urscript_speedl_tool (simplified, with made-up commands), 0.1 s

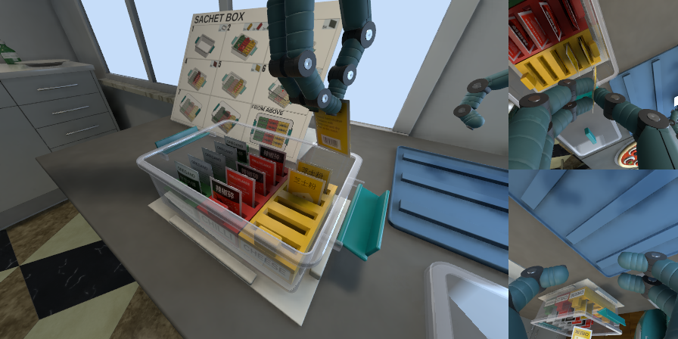R 322 111 225, -37 93 2, 30 13 -95, 46, tips 0 -32 130, 12 31 131, -12 31 131. L 72 46 190, 27 96 -1, 85 -24 48, 0, tips 0 8 145, 12 -7 146, -12 -7 146. Base. Head 15 35. Camera 210, 0 58 81, 100 0 0

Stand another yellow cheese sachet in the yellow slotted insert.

right: speedl(in_tool([0.216, 0.121, 0.005, -0.34, 0.40, -0.86]), a=5)
right: rq_move(160)
right: set_thumb([0.000, 0.000, 0.000])
right: set_index([0.000, 0.000, 0.000])
right: set_middle([0.000, 0.000, 0.000])
left: speedl(in_tool([-0.025, -0.071, -0.008, 0.53, 0.37, -0.99]), a=5)
left: rq_move(255)
left: set_thumb([0.000, 0.000, 0.000])
left: set_index([0.000, 0.000, 0.000])
left: set_middle([0.000, 0.000, 0.000])
set_base([0.000, 0.000, 0.00])
set_head([0.00, 0.00])
